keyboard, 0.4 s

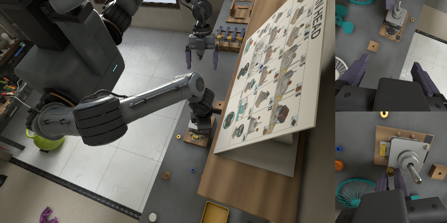R -13 802 372, 0 100 0, 3 0 100, 17. L -1 689 596, -10 86 -49, -98 0 20, 94. Base. Camera 907, -18 85 49, 98 20 0

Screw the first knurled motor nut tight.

R> a4 s7 e49 x7
